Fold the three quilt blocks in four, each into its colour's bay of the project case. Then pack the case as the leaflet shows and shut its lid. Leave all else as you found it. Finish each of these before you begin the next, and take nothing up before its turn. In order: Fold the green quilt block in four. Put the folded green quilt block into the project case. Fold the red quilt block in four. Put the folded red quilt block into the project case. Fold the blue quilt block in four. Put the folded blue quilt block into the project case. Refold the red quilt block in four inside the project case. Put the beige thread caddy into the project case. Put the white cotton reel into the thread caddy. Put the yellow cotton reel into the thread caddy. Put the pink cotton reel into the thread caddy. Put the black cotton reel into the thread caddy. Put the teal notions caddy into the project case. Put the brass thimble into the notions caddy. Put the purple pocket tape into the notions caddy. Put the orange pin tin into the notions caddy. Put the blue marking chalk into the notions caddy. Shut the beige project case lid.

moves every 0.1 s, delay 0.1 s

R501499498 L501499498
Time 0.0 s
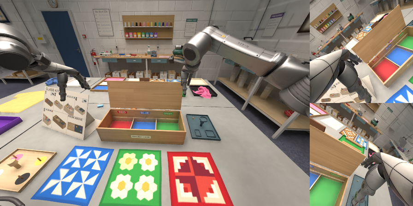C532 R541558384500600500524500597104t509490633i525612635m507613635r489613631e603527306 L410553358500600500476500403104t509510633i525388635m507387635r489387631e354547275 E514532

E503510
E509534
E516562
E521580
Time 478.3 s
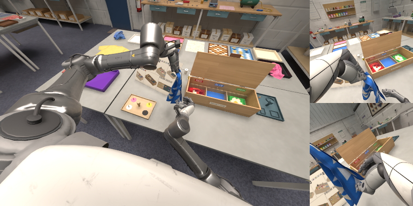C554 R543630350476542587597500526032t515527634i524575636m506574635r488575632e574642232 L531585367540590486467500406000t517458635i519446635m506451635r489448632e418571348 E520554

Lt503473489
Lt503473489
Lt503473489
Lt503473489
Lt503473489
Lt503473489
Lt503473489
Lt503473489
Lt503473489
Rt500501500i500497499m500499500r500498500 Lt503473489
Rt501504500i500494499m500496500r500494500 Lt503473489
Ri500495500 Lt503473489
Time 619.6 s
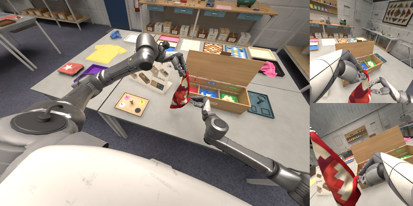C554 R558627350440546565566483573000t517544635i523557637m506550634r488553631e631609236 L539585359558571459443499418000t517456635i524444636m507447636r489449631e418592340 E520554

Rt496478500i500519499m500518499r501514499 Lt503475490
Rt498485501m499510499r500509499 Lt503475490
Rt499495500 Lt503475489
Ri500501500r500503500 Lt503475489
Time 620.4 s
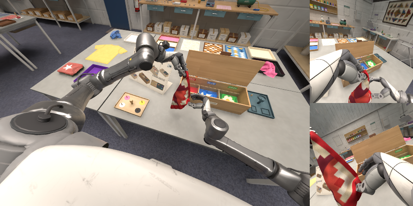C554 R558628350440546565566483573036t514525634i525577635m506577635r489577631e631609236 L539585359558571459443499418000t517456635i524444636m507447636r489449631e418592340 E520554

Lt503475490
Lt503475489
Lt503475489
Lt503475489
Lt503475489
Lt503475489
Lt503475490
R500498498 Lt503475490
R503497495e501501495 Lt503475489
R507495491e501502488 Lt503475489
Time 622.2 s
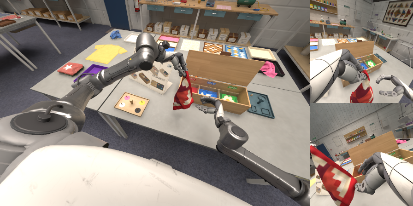C554 R569621338440547565566483573036t514525634i525577635m506577635r489577631e637605221 L539585359558571459443499418000t517456635i524444636m507447636r489449631e418592340 E520554

R504497494 L499500499t503475489
Lt503475489
Lt503475490
Lt503475490
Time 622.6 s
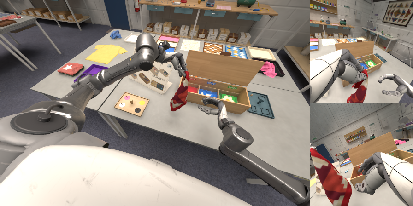C554 R570620336440546565566483573036t514525634i525577635m506577635r489577631e638605216 L539585359558571459443499418000t517456635i524444636m507447636r489449631e418592340 E520554

Lt503475489
Lt503475489
Lt503475489
Lt503475489
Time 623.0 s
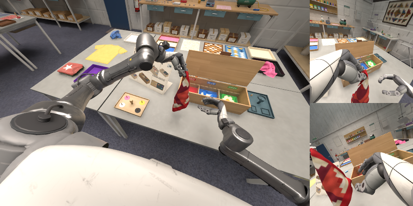C554 R570620336440546565566483573036t514525634i525577635m506577635r489577631e637605216 L539585359558571459443499418000t517456635i524444636m507447636r489449631e418592340 E520554

Lt503475489
Lt503475489
R499499499 Lt503475490
Lt503475490
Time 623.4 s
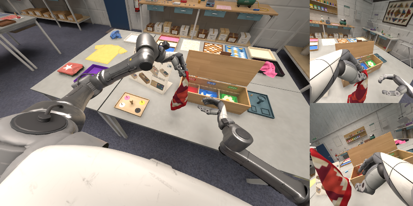C554 R570620336440546565566483573036t514525634i525577635m506577635r489577631e637605216 L539585359558571459443499418000t517456635i524444636m507447636r489449631e418592340 E520554

Lt503475489
Lt503475489
Lt503475489
Lt503475489
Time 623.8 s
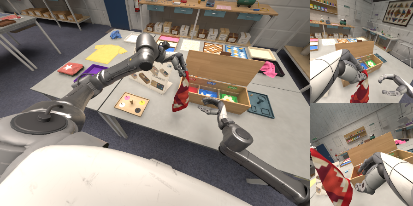C554 R570620336440546565566483573036t514525634i525577635m506577635r489577631e637605216 L539585359558571459443499418000t517456635i524444636m507447636r489449631e418592340 E520554

Lt503475489
Lt503475490
Lt503475490
Lt503475489
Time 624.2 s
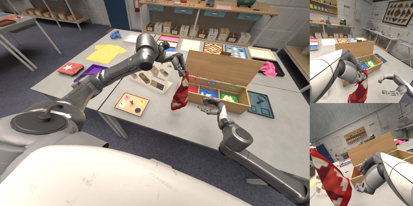C554 R570620336440546565566483573036t514525634i525577635m506577635r489577631e637605216 L539585359558571459443499418000t517456635i524444636m507447636r489449631e418592340 E520554

Lt503475489
Lt503475489
Lt503475489
Lt503475489
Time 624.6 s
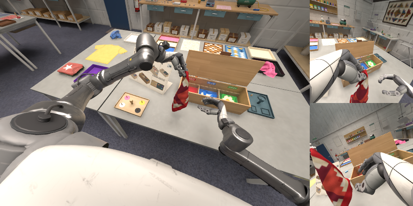C554 R570620336440546565566483573036t514525634i525577635m506577635r489577631e637605216 L539585359558571459443499418000t517456635i524444636m507447636r489449631e418592340 E520554

Lt503475490
Lt503475490
Lt503475489
Lt503475489
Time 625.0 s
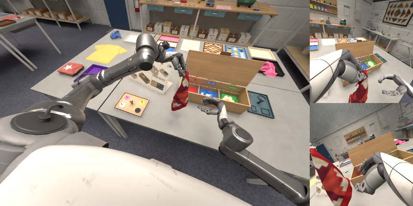C554 R570620336440546565566483573036t514525634i525577635m506577635r489577631e637605216 L539585359558571459443499418000t517456635i524444636m507447636r489449631e418592340 E520554

Lt503475489
Lt503475489
Lt503475489
Lt503475489
Lt503475490
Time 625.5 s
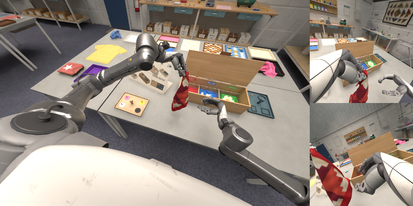C554 R570620336440546565566483573036t514525634i525577635m506577635r489577631e637605216 L539585359558571459443499418000t517456635i524444636m507447636r489449631e418592340 E520554

Lt503475490
Lt503475489
Lt503475489
L499499499502501501500t503475489
L499499499505503503500t503475489
L499499500508505504500t503475489
L500498500510506505500t503475490
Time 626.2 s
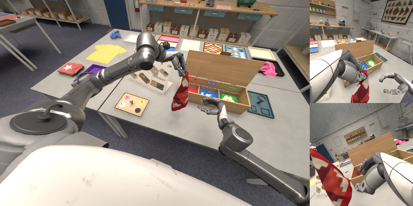C554 R570620336440546565566483573036t514525634i525577635m506577635r489577631e637605216 L539585359554574461440502420000t517456635i524444636m507447636r489449631e418591341 E520554

L500498500512507506500t503475490
L499499500512507506500t503475490
L499499501512507506500t503475489
L499498501512507506500t503475489
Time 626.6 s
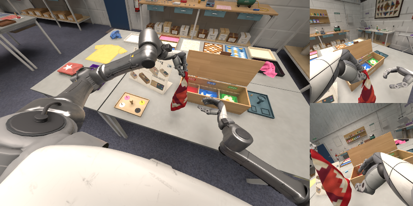C554 R570620336440546565566483573036t514525634i525577635m506577635r489577631e637605216 L539586360544584470432509427000t517456635i524444636m507447636r489449631e419585344 E520554

L500499500511507507500t503475489
L500499500511507507500t503475490
L499499500512507506500t503475490
L499499500512507506500t503475490
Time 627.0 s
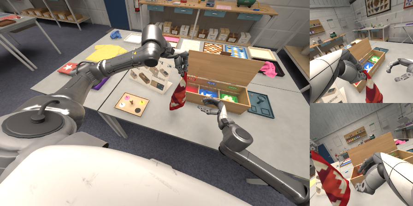C554 R570620336440546565566483573036t514525634i525577635m506577635r489577631e637605216 L538586361533593481424514437000t517456635i524444636m507448636r489449631e421580346 E520554

L499500500511507506500t503475489
L500499500511507506500t503475489
L499500500512508507500t503475489
L499499500512508506500t503475490
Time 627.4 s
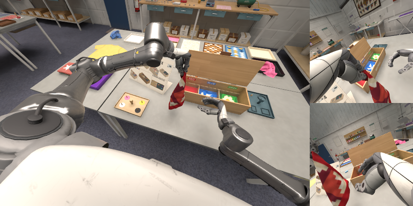C554 R570620336440546565566483573036t514525634i525577635m506577635r489577631e637605216 L538586362523597494416516448000t517456635i524444636m507448636r489449631e422575349 E520554

L499499499511507506500t503475490
L499499499511507506500t503475490
L499500499511507506500t503475489
L499500500512507506500t503475489
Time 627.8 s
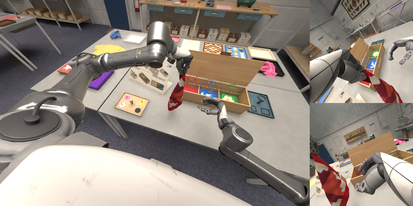C554 R570620336440546565566483573036t514525634i525577635m506577635r489577631e637605216 L538586363513599509410516460000t517456635i524443636m507448636r489449631e424571350 E520554

L499501500512507506500t503475489
L499501500511507506500t503475490
L499500499511507506500t503475490
L498500499511507506500t503475490
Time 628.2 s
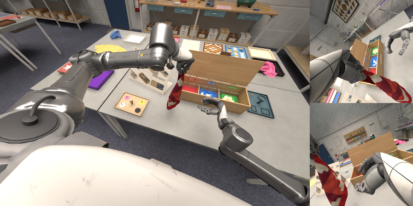C554 R570620336440546565566483573036t514525634i525577635m506577635r489577631e637605216 L537587364506597525405513473000t517456635i524444636m507448636r489449631e426568352 E520554

L498500499510506506500t503475489
L499500499508505505500t503475489
L499500499505503502500t503475489
L499500499t503475490
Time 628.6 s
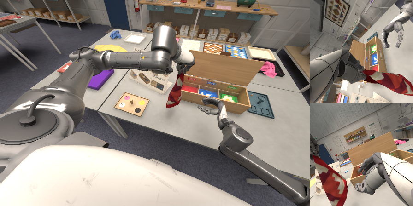C554 R570620336440546565566483573036t514525634i525577635m506577635r489577631e637605216 L537587365501593538402509482000t517456635i524443636m507448636r489449631e427566353 E520554

Lt503475490
Lt503475490
Lt503475489
Lt503475489
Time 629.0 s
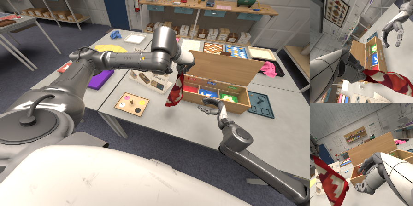C554 R570620336440546565566483573036t514525634i525577635m506577635r489577631e637605216 L537587365502592538402509483000t517455635i524443636m507448636r489449631e427566352 E520554

Lt503475489
Lt503475489
Lt503475490
Lt503475490
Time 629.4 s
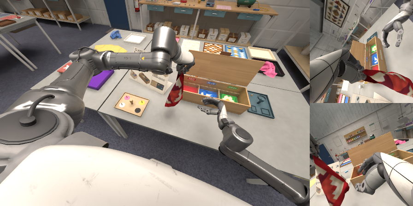C554 R570620336440546565566483573036t514525634i525577635m506577635r489577631e637605216 L537587365502592538402509483000t517455635i524443636m507448636r489449631e427566352 E520554

Lt503475489
Lt503475489
Lt503475489
Lt503475489
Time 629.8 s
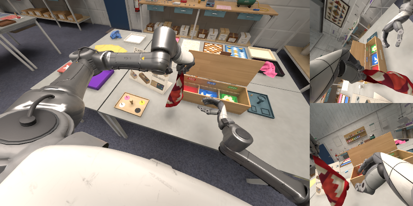C554 R570620336440546565566483573036t514525634i525577635m506577635r489577631e637605216 L537587365502592538402509483000t517455635i524443636m507448636r489449631e427566352 E520554

Lt503475490
Lt503475490
Lt503475489
Lt503475489
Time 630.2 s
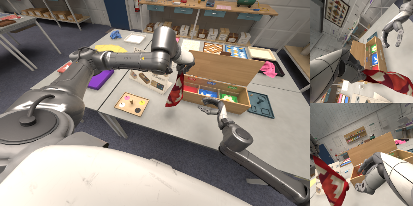C554 R570620336440546565566483573036t514525634i525577635m506577635r489577631e637605216 L537587365502592538402509483000t517455635i524443636m507448636r489449631e427566352 E520554

Lt503475489
Lt503475489
Lt503475490
L498499499502499498500t503475490
L498498499503498494500t503475489
L498499499505496489500t503475489
